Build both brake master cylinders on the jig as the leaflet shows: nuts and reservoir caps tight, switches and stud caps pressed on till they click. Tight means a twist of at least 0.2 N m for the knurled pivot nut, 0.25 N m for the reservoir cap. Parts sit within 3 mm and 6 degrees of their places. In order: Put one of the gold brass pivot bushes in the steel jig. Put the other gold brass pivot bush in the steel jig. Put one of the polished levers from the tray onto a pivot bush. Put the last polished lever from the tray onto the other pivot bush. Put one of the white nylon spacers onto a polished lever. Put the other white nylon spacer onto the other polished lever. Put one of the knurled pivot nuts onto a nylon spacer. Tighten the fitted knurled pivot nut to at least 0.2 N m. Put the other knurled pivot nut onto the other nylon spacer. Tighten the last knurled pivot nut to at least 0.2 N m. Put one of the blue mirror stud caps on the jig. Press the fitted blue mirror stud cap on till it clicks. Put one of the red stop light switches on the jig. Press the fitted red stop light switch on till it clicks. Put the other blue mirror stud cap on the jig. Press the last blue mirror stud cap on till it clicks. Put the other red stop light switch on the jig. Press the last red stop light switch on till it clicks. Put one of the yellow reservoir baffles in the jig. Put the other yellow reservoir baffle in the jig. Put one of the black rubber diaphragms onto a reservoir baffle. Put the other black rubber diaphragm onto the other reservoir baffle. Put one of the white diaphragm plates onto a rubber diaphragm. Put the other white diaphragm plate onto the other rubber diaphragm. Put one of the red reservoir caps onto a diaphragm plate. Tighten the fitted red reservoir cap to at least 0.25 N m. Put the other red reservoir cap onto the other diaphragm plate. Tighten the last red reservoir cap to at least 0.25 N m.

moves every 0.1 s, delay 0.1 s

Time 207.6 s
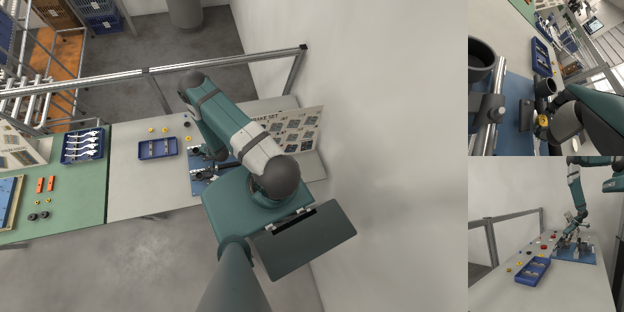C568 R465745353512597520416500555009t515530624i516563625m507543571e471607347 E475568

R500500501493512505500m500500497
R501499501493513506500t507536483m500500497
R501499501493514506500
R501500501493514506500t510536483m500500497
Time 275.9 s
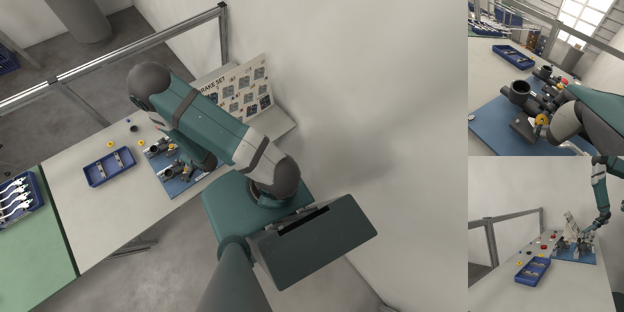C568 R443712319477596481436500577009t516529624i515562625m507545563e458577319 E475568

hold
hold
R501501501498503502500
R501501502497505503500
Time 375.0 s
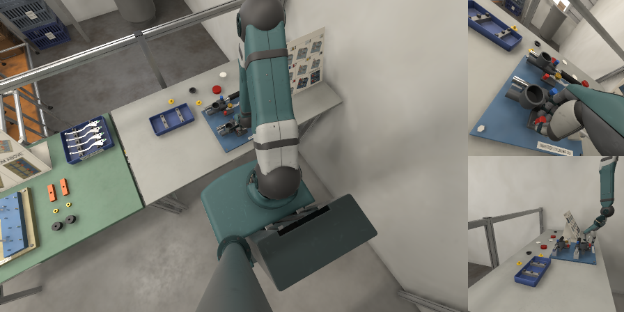C568 R506709370503599484482516597009t516535624i524559626m506558625e513565352 E475568

hold
R500500500
R500500500500500500500
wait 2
R500501499
R501502499
R501503499500501500500
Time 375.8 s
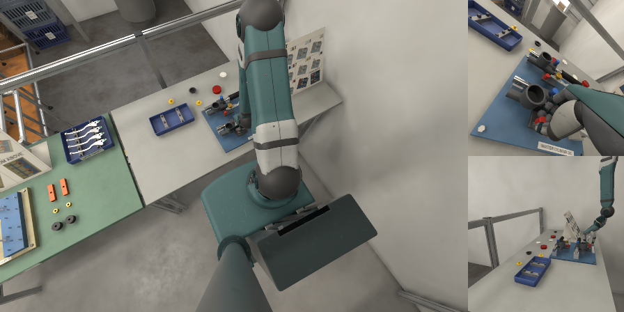C568 R506710370503599484482516597009t516535624i524559626m506558625e513565352 E475568

R501505499
R500506499
R500505500
R500503501t500506498m499497498
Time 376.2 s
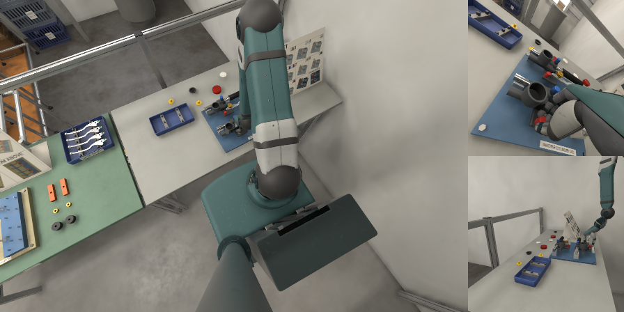C568 R507712369503599484483516597009t516535624i524559626m506558625e513567353 E475568

R500503500
R500503500
hold
R500501499
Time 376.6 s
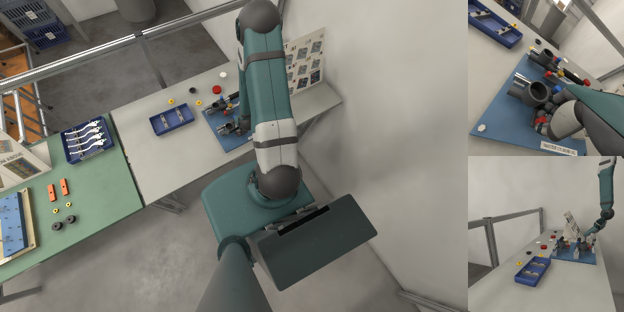C568 R506713370503599484483516597008t515535624i524559625m506557624e513568354 E475568

R500501499
hold
hold
hold
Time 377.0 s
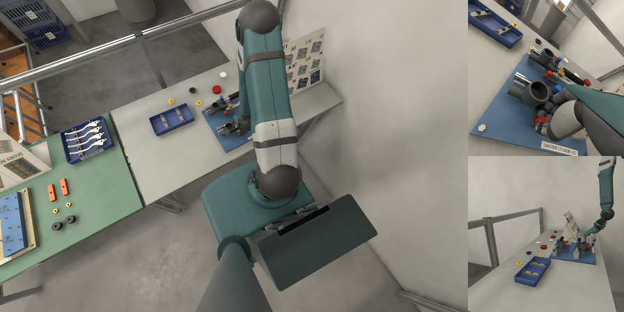C568 R506713369503599484483516597008t515535624i524559625m506558624e513569354 E475568

Rt500503500i500498500m500499500
Rt499500500i500499500m500499500
Rt500498500i500502500m500502500
Rt500496500i500504500m500504500
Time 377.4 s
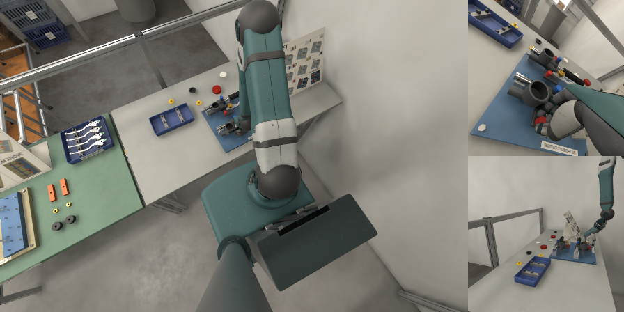C568 R506713369503599484483516597012t515533625i524560626m506559625e513569354 E475568

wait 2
Rm500501500
Rm501501500
Rt500499500m501502501
hold
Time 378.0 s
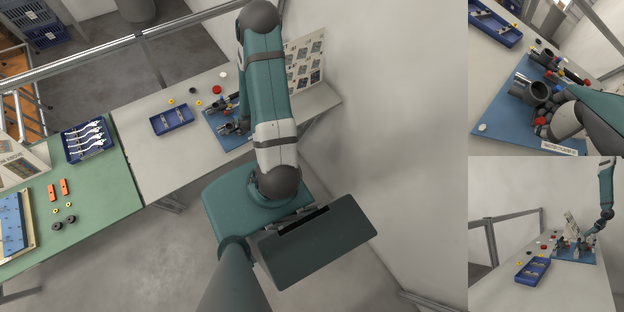C568 R506713369503599484483516597018t515530625i524563626m506563625e513569354 E475568

R500497500502500500500m500501500
R500492500504500501500
R500490500506500501500
R499491499507500501500
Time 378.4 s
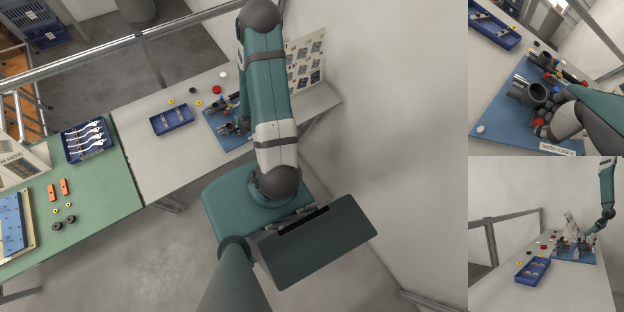C568 R506711370502599489483511598019t515530625i524563626m506564625e513567353 E475568

R499495500506499501500
R500498500
R500500500
hold
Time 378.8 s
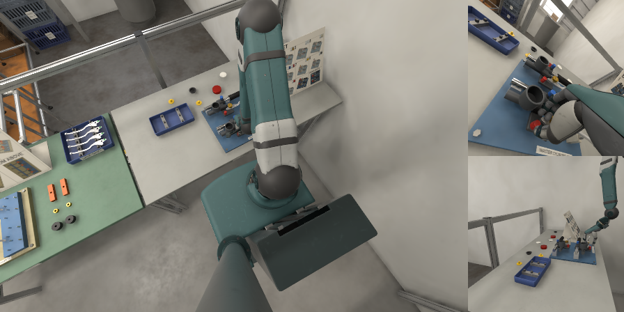C568 R506709370501600495482505598019t515530625i524563626m506564625e513567353 E475568

Rt500506500i500493500m500496501
hold
Rt500506500i499492499m500495500
Rt500506499i499492499m500494499
Rt500505500m500494500
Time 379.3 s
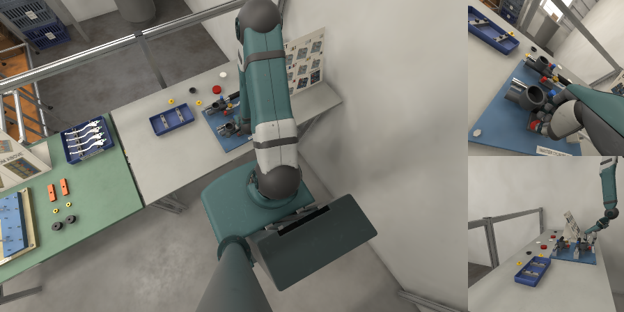C568 R506709370501600495482505598002t515538624i524553626m506557625e513567353 E475568

Rt500505500i500496500m500495500
Rt500504500m500495500
Rt500503499i500498499m500498499
R500502500t501507498i499496499m500496499
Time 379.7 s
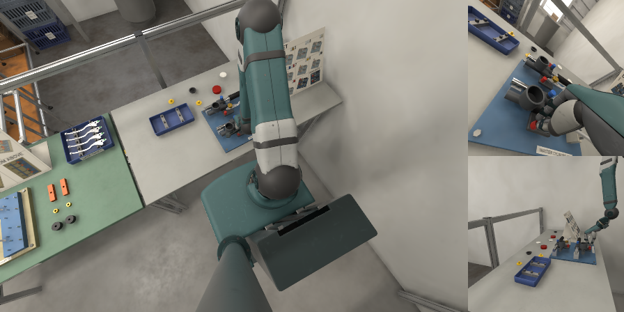C568 R506709370501600495482505598000t515541625i524551626m506552625e513567353 E475568

R500505500t501510496i499495498m500495497
R500507500t501510497
R500507500t501510497m499496498
R500505500t501508497i498495498
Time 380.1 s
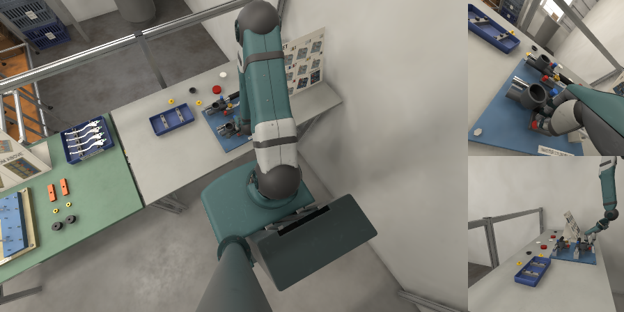C568 R506711370501600495482505598000t515543624i524550625m506550624e513570355 E475568

Rt501506498i499496499m500499500
R501500500
R501494500m500499500
R500491499i499497499
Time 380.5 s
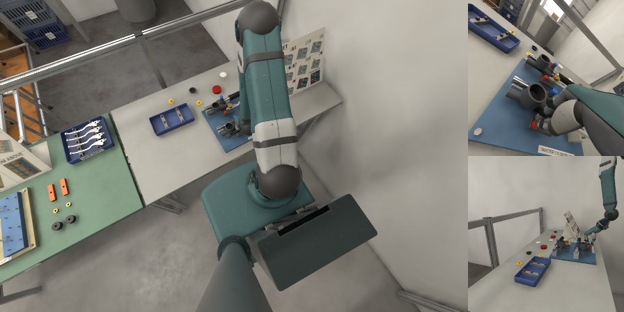C568 R506710370501600495482505598000t515542624i524549625m506551625e513569354 E475568

R500493499m500497499
Rt501507498m500497499
Rt501508497i498497498
hold
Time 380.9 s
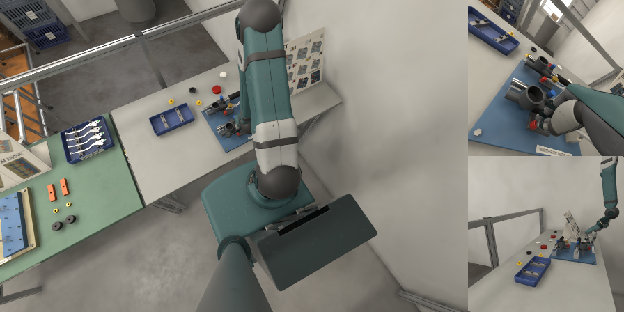C568 R506709369501600495482505598000t515543624i524550625m507551625e513567353 E475568

Rt501508497m499496498
Rt501510497i499495498
R500495500
R500485501
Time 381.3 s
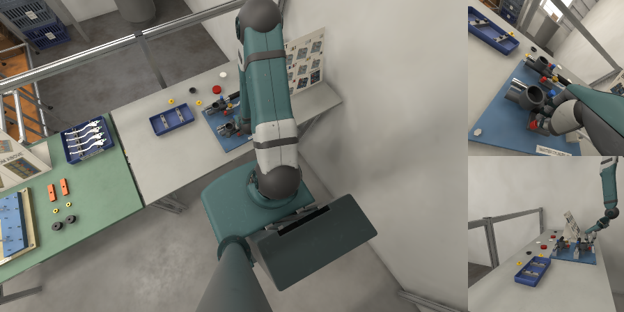C568 R506707369501600495482505598000t515544624i524550625m506551625e513566352 E475568

R500477501
R500473500
R500479500
R500490500
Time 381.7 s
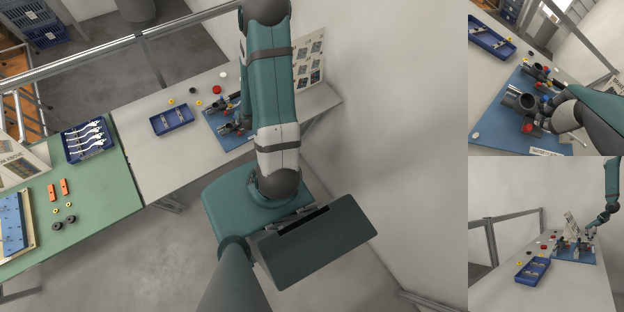C568 R506698370501600495482505598000t515544624i524550625m506551625e514556346 E475568

hold
hold
hold
hold
hold
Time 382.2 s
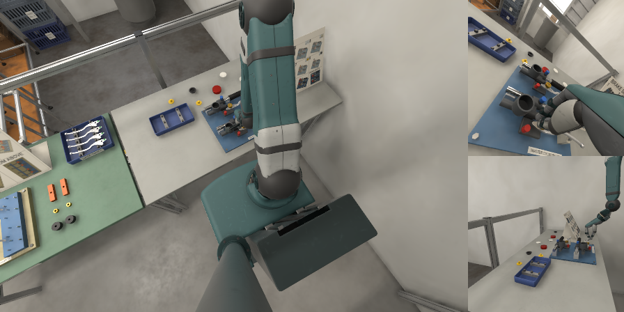C568 R506698370501600495482505598000t515544624i524550625m506551625e514556345 E475568

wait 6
Rt501506498i499499500
Rt500492502i500513503m499490489
Rt500477504i499532504m499486472
Rt498456501i494546499m499490459
Rt498456498i492540496m500501463
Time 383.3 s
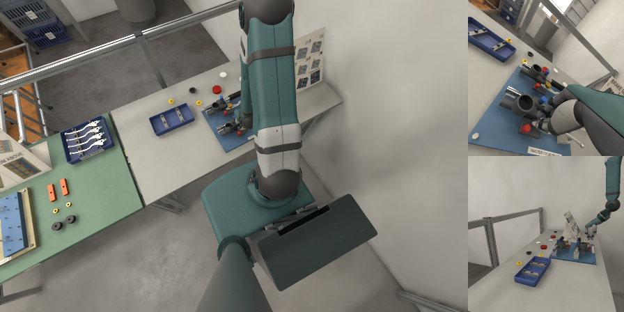C568 R506698370501600495482505598022t515522628i523581629m505537596e514556345 E475568

Rt500468496m501505481
Rt501482496i496513496m501503494
Ri498505498m501502497
hold
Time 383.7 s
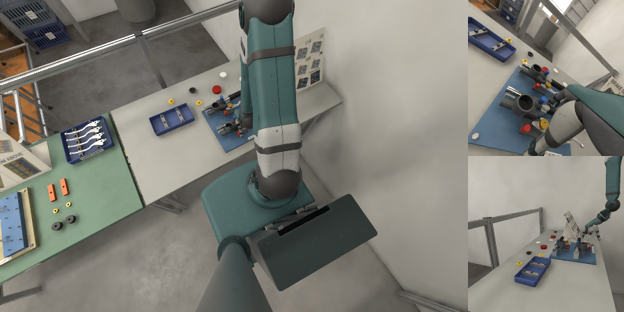C568 R506698370501600495482505598070t515489623i516605624m506542577e514556345 E475568

Rt501500500i499499500
R496497506t500511501i499488501
R488493514500497500500t500515501i500483501
R477490523500495500500t500514501i500485501
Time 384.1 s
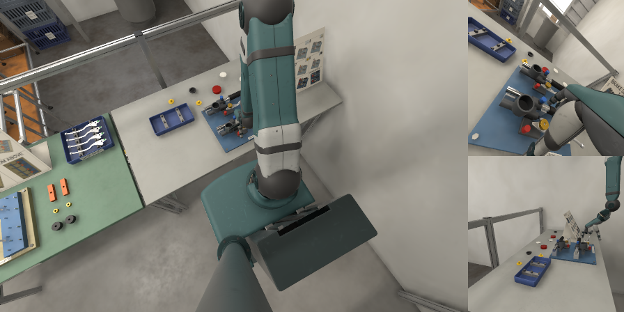C568 R505697371501600495482505598061t515495624i515597625m506543575e513555344 E475568

R468488530501493500500t500512500i500487500
R463489534502493501500t500513500i500487500
R461492534502493501500t500512500i500488500
R460495535501493501500t500511500i500488500
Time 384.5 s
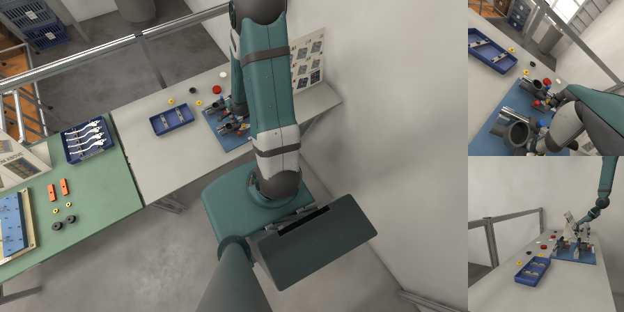C568 R490692386501600497471504596032t515513625i515577625m506543575e508553341 E475568

R459498536501493500500t500509500i500489500
R459500537501494500500t500509500i500495500
R459503536500495501500t500502500i500499500
R460507537501496501500t500503499i500494499m500500499
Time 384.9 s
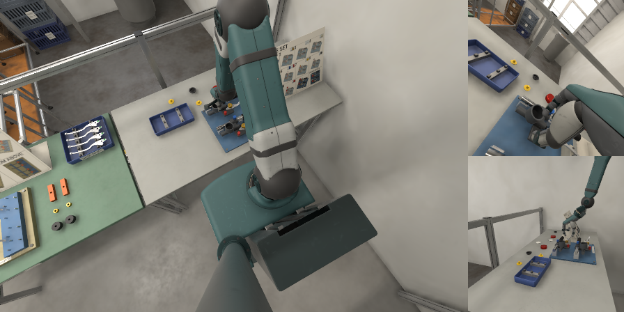C568 R475692400501600497463503593019t515522625i515569625m506543575e501559344 E475568

R462510538501496501500t500505500i500497500
R464512540501497501500t500504499i500497499
R467513541501498501500t501507499i501495499m500500498
R470518540502498501500t500501500i500499500m500500501
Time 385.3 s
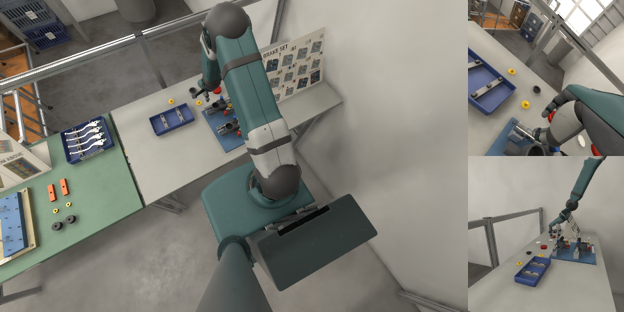C568 R459697417501600497458503591013t515527624i515565625m506543574e494572350 E475568

R474523539t500503500i500496500m500500499
R481528531502499501500t499498501i499503501m500500501
R488530521
R494528511
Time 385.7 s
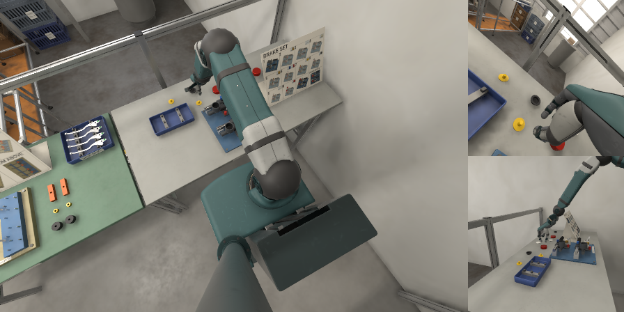C568 R449707431501600498457502590010t515528624i515564625m506543573e490589355 E475568

R498523504
R500516501i500501500
R500509500
R500505500
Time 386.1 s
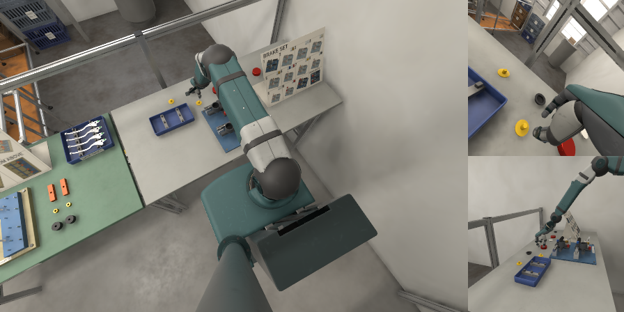C568 R448715433500600499457501590013t515527625i515566625m506543574e489597357 E475568

hold
hold
hold
hold
R496511499501499500500
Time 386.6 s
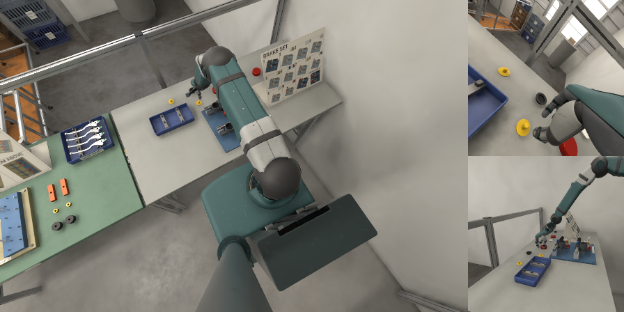C568 R448716433500600500456500590013t515527625i515566625m506543574e489597357 E475568

R493521497501498500500
R494524497
R497520499
R499515500
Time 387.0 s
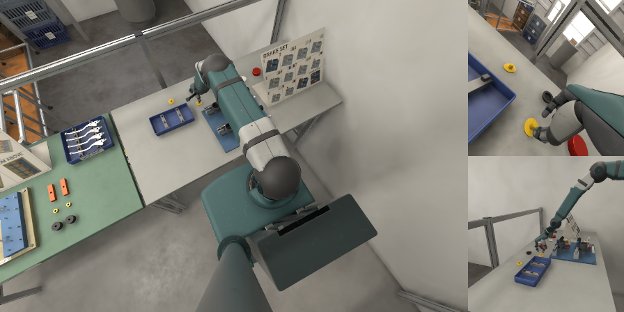C568 R446725432500600500455500589013t515527625i515566625m506543574e488605357 E475568

R500510500
R500506500
R500503500
R500501500
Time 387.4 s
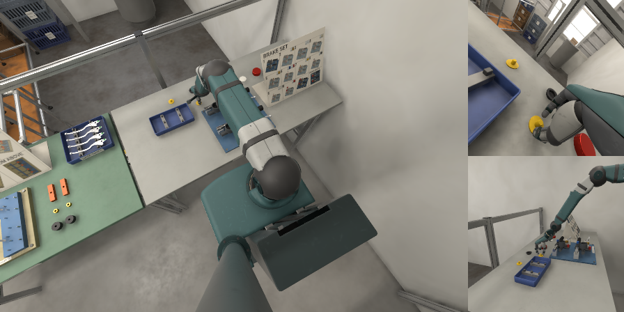C568 R446728432500600500455500589013t515527625i515566625m506543574e488608357 E475568

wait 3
R500500500
hold
hold
Rt500506500i500495500
hold
Rt500506500i500495500
Rt500506500i500494500
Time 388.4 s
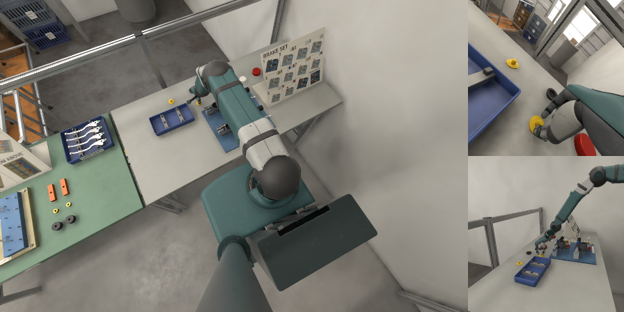C568 R446728432500600500455500589005t515532625i515561626m506543574e488608357 E475568

Rt500505500
Rt500505500i501494500
Rt501503499i501496499
Rt501505498i501495498m500500498
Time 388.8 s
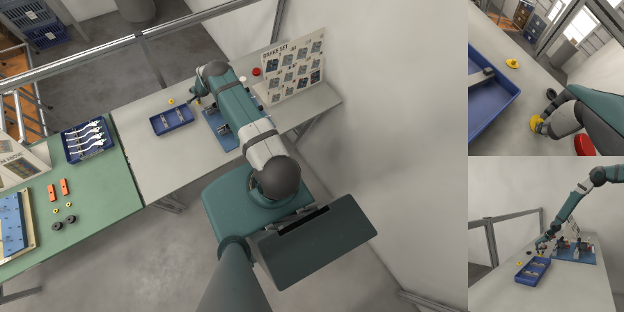C568 R446728432500600500455500589001t515535625i516558626m506543574e488608358 E475568

Rm500500497
Rt500505498m500500497
Rm500500497
hold
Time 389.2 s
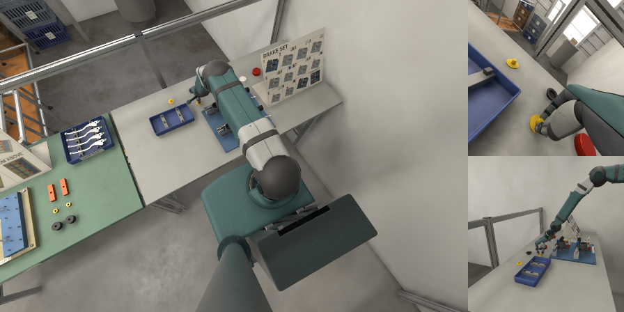C568 R446728432500600500455500589001t515535624i516558626m506543571e488608357 E475568

hold
R500489500m500500498
R501476500
R504463497499501500500
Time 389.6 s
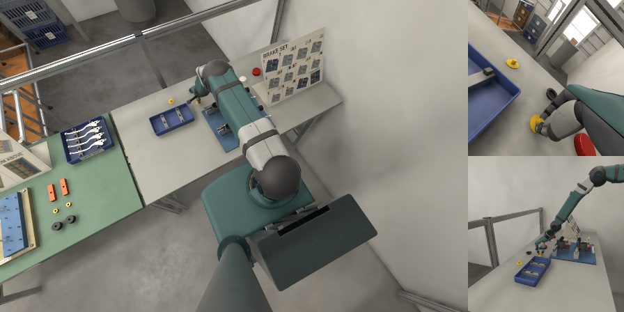C568 R446724432500600501455499589001t515535624i516558626m506544568e488604357 E475568

R509458492498501499500
R516457487498501499500
R522460483499502499500
R526463481499503500500
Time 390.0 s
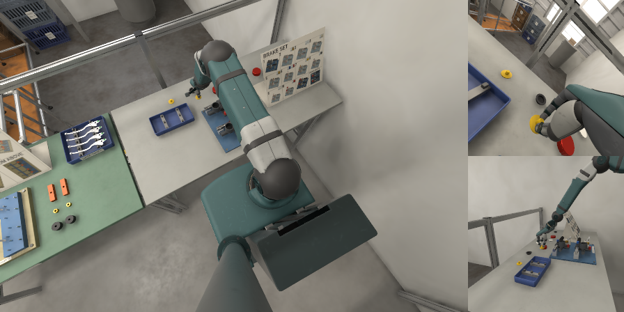C568 R451708428500600499456501590001t515535624i516558626m506544568e491584354 E475568

R528466479499503499500
R529468478499503499500
R529470476499503500500
R533477472500504500500
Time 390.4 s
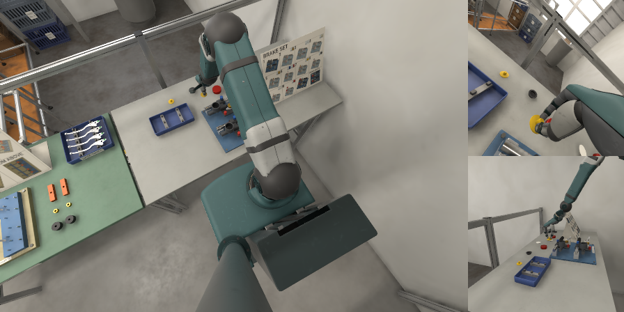C568 R463692418500600499461501592001t515535624i516558626m506544568e498566348 E475568

R535488470500504500500
R530503475500503500500
R521515483500502500500
R510520491
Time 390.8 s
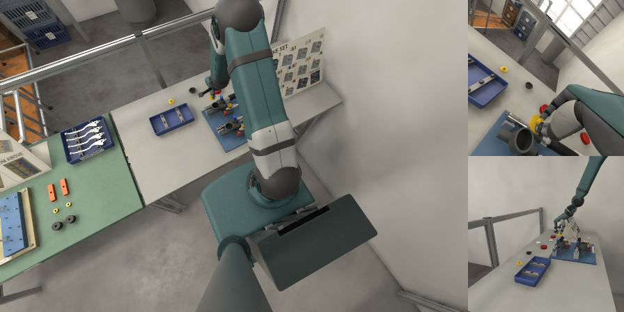C568 R474691408500600500465500594001t515535624i516558626m506544568e502560346 E475568

R503518498
R500513500
R500507500500500500500
hold
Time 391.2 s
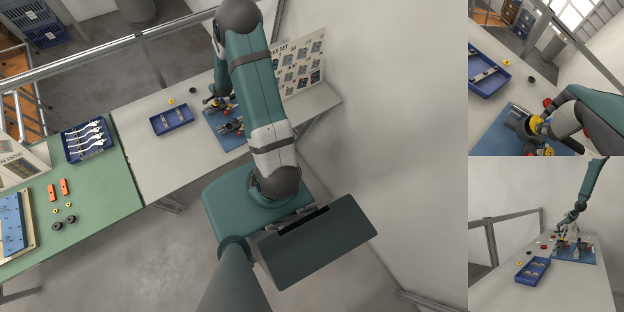C568 R476698407500600500466500594001t515535624i516558626m506544568e501564348 E475568

hold
R500500500
hold
Rt501504499
R499501500
R499502500
